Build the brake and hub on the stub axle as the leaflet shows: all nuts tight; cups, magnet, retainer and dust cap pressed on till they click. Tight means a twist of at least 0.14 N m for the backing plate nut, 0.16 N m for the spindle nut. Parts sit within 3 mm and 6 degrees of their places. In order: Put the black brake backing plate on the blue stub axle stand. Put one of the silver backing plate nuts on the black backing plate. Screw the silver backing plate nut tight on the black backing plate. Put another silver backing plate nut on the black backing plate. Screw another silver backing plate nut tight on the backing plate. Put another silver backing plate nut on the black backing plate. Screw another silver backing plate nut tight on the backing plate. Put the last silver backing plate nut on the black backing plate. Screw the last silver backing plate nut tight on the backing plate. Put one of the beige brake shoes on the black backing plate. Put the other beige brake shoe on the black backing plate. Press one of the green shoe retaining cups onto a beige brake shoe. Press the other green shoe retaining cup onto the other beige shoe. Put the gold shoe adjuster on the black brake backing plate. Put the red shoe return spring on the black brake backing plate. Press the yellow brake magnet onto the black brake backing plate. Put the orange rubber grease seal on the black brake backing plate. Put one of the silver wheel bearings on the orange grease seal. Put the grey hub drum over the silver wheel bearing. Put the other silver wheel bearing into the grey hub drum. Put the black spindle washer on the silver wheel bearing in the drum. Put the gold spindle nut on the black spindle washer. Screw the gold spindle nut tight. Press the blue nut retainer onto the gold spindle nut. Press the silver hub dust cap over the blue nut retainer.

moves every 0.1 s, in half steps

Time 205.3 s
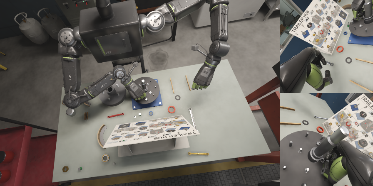C565 R475705341502600502572500430000t518536605i519554608m506544572r490540563l479539557e386669325 L555681344500600500554500584008t518470606i518437608m507457574r490460566l478461560e574611434

Rt503521488i505478483m500500497r500500497l501501498
Rt503521487i505477482m500500497l501501498
Rt503521486i505477481m500500497r500500497l500500498
R496500501500504500500m500500497l500500498
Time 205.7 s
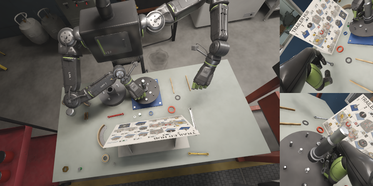C565 R475705341503600502572499431000t517536606i519554609m507544568r491540560l479540555e386669325 L555681344500600500554500584008t518470606i518437608m507457574r490460566l478461560e574611434

R496500501500522500500m500500497r499500497l500500498
R496500503502544500500e543524512
R496500503502556500500m500500497r500501498l500501498
R494500503502556500500
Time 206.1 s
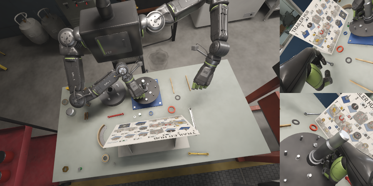C565 R475704341503600501551499414000t516536606i519554609m507544565r490540557l479540552e394673327 L555682344500600500554500584008t518470606i518437608m507457574r490460566l478461560e574611434

R494502503502544500500
R494502503500532502500m500501499r499501499l500501499
R494500503500518502500
Rt505516490i504482486r500501500
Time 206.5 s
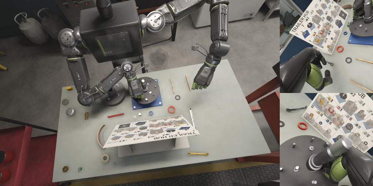C565 R475704341504600500529499404000t514537605i519553609m507545563r490542556l478542551e400677331 L555681344500600500554500584008t518470606i518437608m507457574r490460566l478461560e574611434

Rt502506497i501493496r501500500
R494498503t500499500i500501500m500499501l500499501
Rt501496500i500503500
R494496503500496500500t501494502i500505500
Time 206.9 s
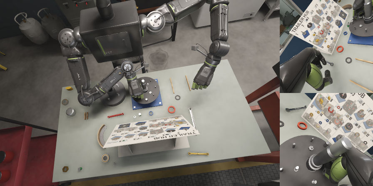C565 R475704342503600500528499404000t514536605i519555609m507544563r491542556l478541552e400677331 L555681344500600500554500584008t518470606i518437608m507457574r490460566l478461560e574611434

R496498501500466500500t502489501i499512498m500500502r499499502l501498502e468476480
R498500500500432500500t502495500i498511498m500499509r499499506l501497503
R498498500498416500500t502499500i499505499r500499505l501499505
R498498500498414498500m500500507l500500504
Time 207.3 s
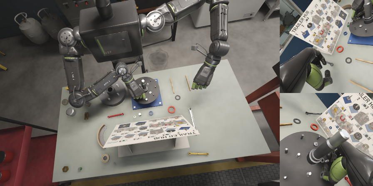C565 R474705342502600502564500423011t517528606i518566608m507543571r490540561l479539555e390671325 L555681344500600500554500584008t518470606i518437608m507457574r490460566l478461560e574611434

R500498500498414498500i500498500r500500502e433442473
R500498500498414500500t499501500r500500502l500500502
R495500495498414500500
R491502491500420498500t494497500r500500502l500500502
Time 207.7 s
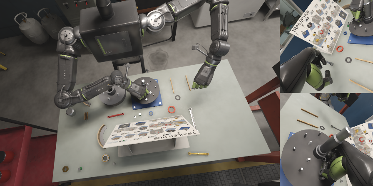C565 R475705342499600502597502475006t519533606i518565608m507543574r491540563l479539558e379658320 L556681344500600500554500584008t518470606i518437608m507457574r490460566l478461560e574611434

R493500495501448496500t496496501r500500502
R498496500501480496500t499499500
Rt501500500r500500501
hold
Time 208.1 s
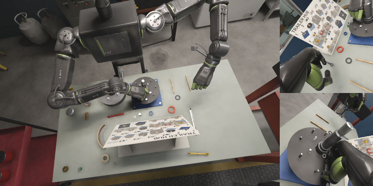C565 R474705341500600503600500499009t517530606i518565608m507543574r491540565l478539559e377653318 L555681343500600500554500584008t518470606i518437608m507457574r490460566l478461560e574611434

hold
hold
hold
R496498499
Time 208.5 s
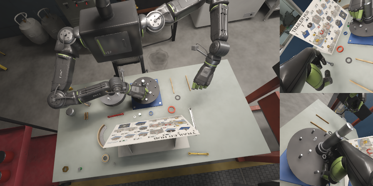C565 R475705341500600503600500499009t517530606i518565608m507543574r491540566l478539559e377653318 L555681344500600500554500584008t518470606i518437608m507457574r490460566l478461560e574611434

hold
R498498502
hold
hold
R496500501500542500500i500499500
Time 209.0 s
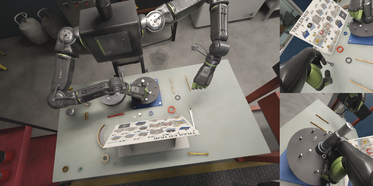C565 R474705341500600503600500498009t517530606i518565608m507543574r491540566l478539559e377653318 L555681344500600500554500584008t518470606i518437608m507457574r490460566l478461560e574611434

R496500501502584500500
R498496502502600498500
R500496502500594498500t500505500i500495500e559564524
R499498508500560498500
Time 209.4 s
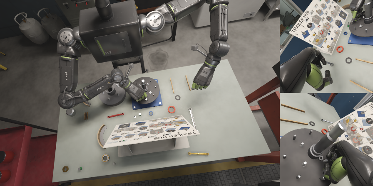C565 R474705340502600503579500439004t514534605i518563608m507543574r491540566l478539560e383666323 L555681343500600500554500584008t518470606i518437608m507457574r490460566l478461560e574611434

R498498512500524500500i500495500
Rt502496501i501495500
Ri501495500
Rt500496500i500495500
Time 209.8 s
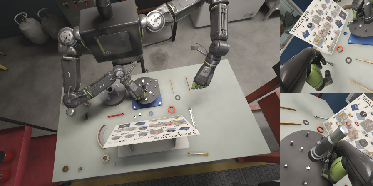C565 R474705342502600503572500431003t518532607i519557608m507543574r491540566l478539560e386668324 L555681344500600500554500584008t518470606i518437608m507457574r490460566l478461560e574611434

Rt500504498i500497498
Rt501514493i502489492m500500498r500500498l501500498
Rt502522488i504483486m500500497r500500497
Rt502520488i503481485m500500497l501501497
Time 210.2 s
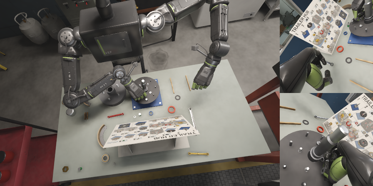C565 R474705341502600503572500431000t517537604i522554607m507543572r491540564l479539558e386668324 L555681344500600500554500584008t518470606i518437608m507457574r490460566l478461560e574611434

Rt503520488i501480486m500500497r500500497
Rt505520487i504479484m500500497r500500497l500500498
Rm500500497l500500498
Rm500500497r499500497l500500498
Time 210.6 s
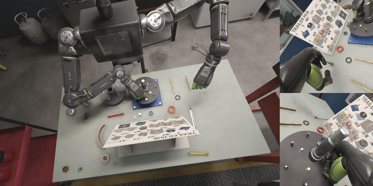C565 R475705342503600502572500431000t515537606i519554608m507543568r491540561l479540555e386668324 L555681344500600500554500584008t518470606i518437608m507457574r490460566l478461560e574611434

R494500497500504500500
R492500497500524500500m500500497r500501497l500501498
R492500499500546500500
R492502499500556502500e554530519
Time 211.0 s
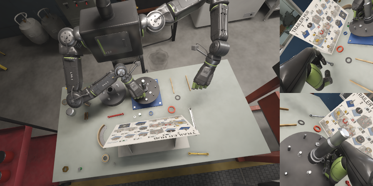C565 R475705342503600502560499420000t515537605i519554608m507543565r490541558l478541553e390672326 L555681344500600500554500584008t518470606i518437608m507457574r490460566l478461560e574611434

R492502499502556502500t507520485m500501498r499501499l500501498e554526519
R490502499502546502500
R490500497500534500500t506521487i504482487m500501499r500501499
R490500497500520500500
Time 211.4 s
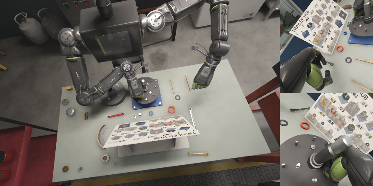C565 R475705342504600501531500405000t514540604i520549606m507544563r490542556l478542551e399676330 L555681344500600500554500584008t518470606i518437608m507457574r490460566l478461560e574611434

Rt505516491i503486490
R490500497t502505496i501495496
R490498497t501499499i500502499r499500500
Rt500496499i499504499
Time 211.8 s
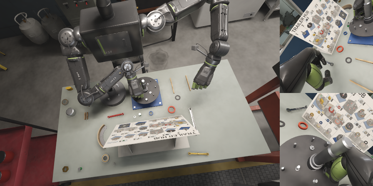C565 R475704342503600501528500404000t514539604i520548606m507545563r490542556l478542551e400677331 L555681344500600500554500584008t518470606i518437608m507457574r490460566l478461560e574611434

R490496497500496500500t500494500i499506500
R490496497498466500500t502488503i498516501m500499505r500499502l500499504
R491496495498434500500t504487504i497518502r500499506l500499503
R492498497498418500500t504491502i497516502m500499509l501498506e424448464
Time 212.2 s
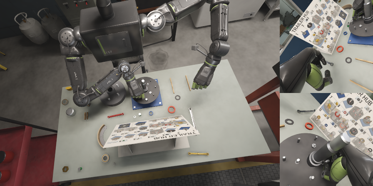C565 R474704342502600501551500414010t515528606i518563606m507544567r490541559l478541554e393673327 L555681344500600500554500584008t518470606i518437608m507457574r490460566l478461560e574611434

R498498500498414498500t502501500i499504501l501499503e427444468
R500498500498414500500t501505500i500497501m500500505r500500502l500500503
R500500500498414500500t499506498r500500502l500500502
R497500494498412498500t496505499r500500502
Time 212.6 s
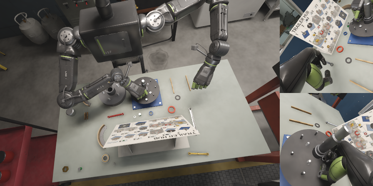C565 R475705343500600502592501460011t524528607i517566608m507543573r490541563l478540558e381662321 L555681344500600500554500584008t518470606i518437608m507457574r490460566l478461560e574611434

R494502485498418498500t493504499r500500502
R492502483498446498500t490501500r500500502l501500501
Rt495498501
Rt499498501
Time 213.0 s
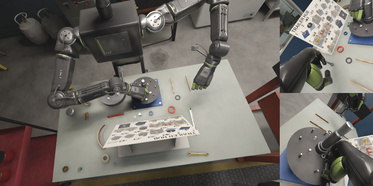C565 R474705341500600503600500498007t517532606i517565608m507543574r490541566l479539559e377653318 L555681343500600500554500584008t518470606i518437608m507457574r490460566l478461560e574611434

Rt500498501
hold
Rt501499500
hold
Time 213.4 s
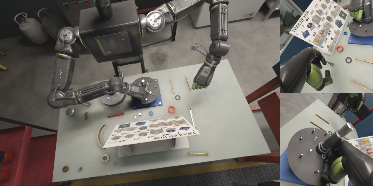C565 R474705342500600503600500498009t517530606i517565608m507543574r490541566l479540559e377653318 L555681344500600500554500584008t518470606i518437608m507457574r490460566l478461560e574611434

R498498500
hold
hold
hold
R499492504i500499500
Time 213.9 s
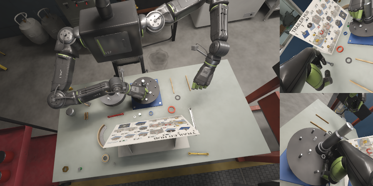C565 R475705341500600503600500498009t517530606i517565608m507543574r490541566l479540559e377653318 L555681344500600500554500584008t518470606i518437608m507457574r490460566l478461560e574611434

R498486502
R498480502
R498478502500504500500t500498500i500502500
R499484506502522500500e506504499
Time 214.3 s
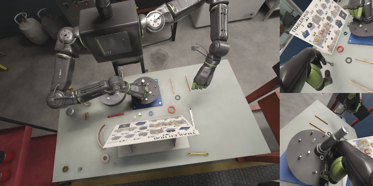C565 R475701342500600503600500497009t517529606i518564608m507543574r490541566l479540559e377651318 L555681344500600500554500584008t518470606i518437608m507457574r490460566l478461560e574611434

R501494510502542498500e513524506
R500500512502554498500
R500498512502556498500
R501498510502556498500
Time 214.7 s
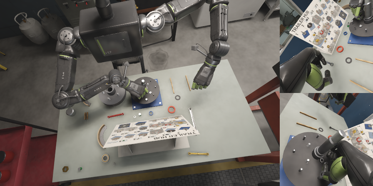C565 R475701343502600504592500462011t517528606i518566608m507543574r490541566l479540559e381658320 L555681344500600500554500584008t518470606i518437608m507457574r490460566l478461560e574611434

R501500510502554500500
R500498512502554500500e553534511
R501498510502552500500e555530513
R499504508500532500500e537520511
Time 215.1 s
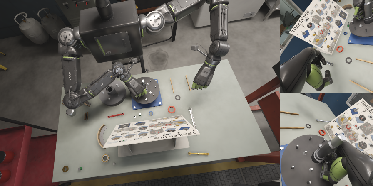C565 R476701345504600504570500429011t517528606i518566608m507543574r490541566l479540559e390666323 L555681344500600500554500584008t518470606i518437608m507457574r490460566l478461560e574611434

R499508504
R498510502
R498508502500500500500
R498508502
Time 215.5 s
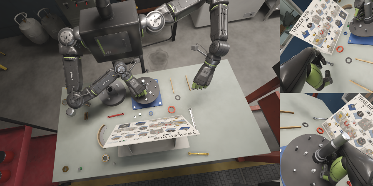C565 R476703346504600503566499425011t517528606i518566608m507543574r490541566l479540559e391668324 L555681344500600500554500584008t518470606i518437608m507457574r490460566l478461560e574611434

R498508502
R498508502
R498508502
hold
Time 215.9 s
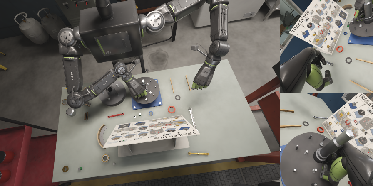C565 R476705346504600503566499425011t517528606i518566608m507543574r490541566l479540559e391669324 L555681344500600500554500584008t518470606i518437608m507457574r490460566l478461560e574611434

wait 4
R496498501
hold
hold
hold
R498502500
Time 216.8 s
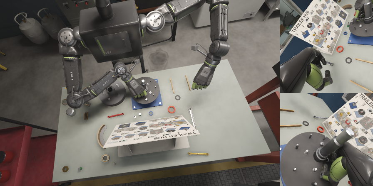C565 R476705346504600503566499425011t517528606i518566608m507543574r490541566l479540559e390669324 L555681344500600500554500584008t518470606i518437608m507457574r490460566l478461560e574611434

R500504500
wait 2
R500502500
Rt500505500i500495500
hold
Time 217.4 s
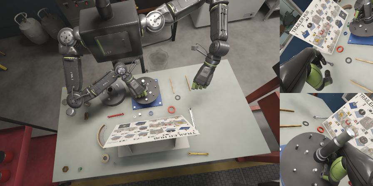C565 R476705345504600503566499425010t517529606i518565608m507543574r490541566l479540559e391669324 L555681344500600500554500584008t518470606i518437608m507457574r490460566l478461560e574611434

Ri500495500
Ri500495500
Ri500495500
Rt500502500i500495500
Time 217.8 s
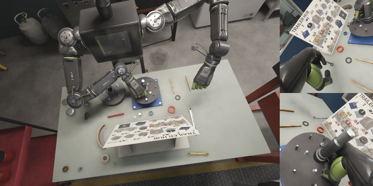C565 R476705345505600503566499425003t517533606i518559608m507543574r490541566l479540559e391669324 L555681344500600500554500584008t518470606i518437608m507457574r490460566l478461560e574611434

Rt500499500i500499500
Rt501502498i501498498m500500498r500500498l500500499
R498500504t501505497i501496497m500500497r500500497l500500497
R498494502m500500497
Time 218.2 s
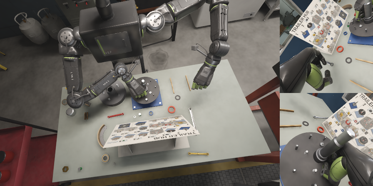C565 R476705345504600503566499425002t518533605i519559607m507543572r490541564l479540558e391669324 L555681344500600500554500584008t518470606i518437608m507457574r490460566l478461560e574611434

R498488502t500505499i501494498m500500497r500500497l501500497
R500482502t500502500i501495499m500500497r500500497
R500480502t499500500i500497499m500500497l501501498
R498478502m500500497r500501497l500501498
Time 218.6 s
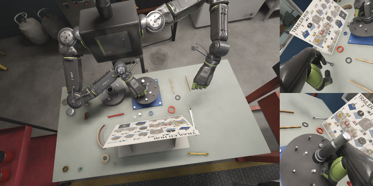C565 R476703345504600503566500425002t518534606i519558608m507543568r490541561l479540555e392668324 L555681344500600500554500584008t518470606i518437608m507457574r490460566l478461560e574611434

R498478502t500501499m500501498r500501498
R498484502
hold
hold
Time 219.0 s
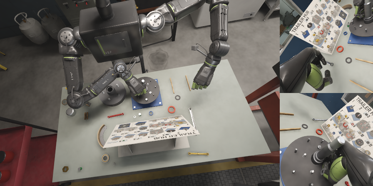C565 R476700346504600503567499425002t518533606i518558608m507544566r490541559l479541553e392667323 L555681344500600500554500584008t518470606i518437608m507457574r490460566l478461560e574611434

hold
R496498498500478500500t500503499i501496499
R493498493498454500500e454466484
R491498491498444500500i501496498r500501499e446456483
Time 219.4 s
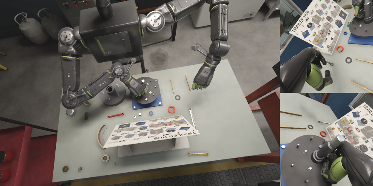C565 R475700344503600504581500441002t518533606i519557608m507544566r490541559l479541553e388664321 L555681344500600500554500584008t518470606i518437608m507457574r490460566l478461560e574611434

R491498493498444500500t500504498i500495498m500500499l500501499
R493498491500444500500t500505497i500495497m500500498r500501498l500501498
R495500491500444500500t500506497i501494497
R495498491498444500500i501494496m500501498r500501498
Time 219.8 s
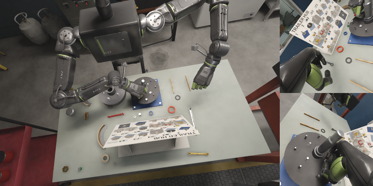C565 R474700343500600505598500479002t518534606i518557608m507544564r490542557l478542552e379655319 L555681344500600500554500584008t518470606i518437608m507457574r490460566l478461560e574611434

R493498493498448498500
R495498495500468498500
hold
hold
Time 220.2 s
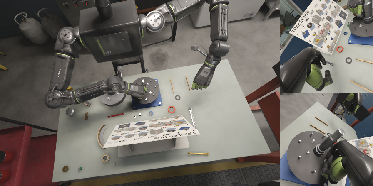C565 R474700341500600505600500499002t518534607i518557608m507545563r490543556l478542551e376649317 L555681344500600500554500584008t518470606i518437608m507457574r490460566l478461560e574611434

hold
R500502500
R502506500
R502508500
R500506500
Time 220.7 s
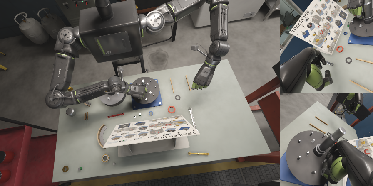C565 R475701341500600505600500499002t518534607i518557608m507545563r490543556l478542551e377650317 L555681344500600500554500584008t518470606i518437608m507457574r490460566l478461560e574611434

R498506502
R498506502
R498506502
R498504502
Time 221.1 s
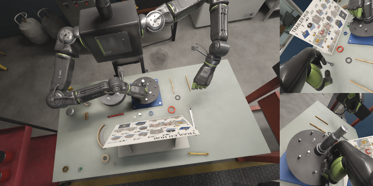C565 R475703341500600505600500499002t518534606i518557608m507545563r490543556l478542551e377651318 L555681344500600500554500584008t518470606i518437608m507457574r490460566l478461560e574611434

R498502500
hold
hold
R498502502
R498504504
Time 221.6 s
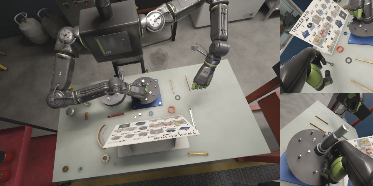C565 R475703341500600505600500498002t518534606i518557608m507545563r490543556l478542551e377652318 L555681344500600500554500584008t518470606i518437608m507457574r490460566l478461560e574611434

hold
hold
R496504503500514500500t501509496i502492496
R496504501502532500500i502491496
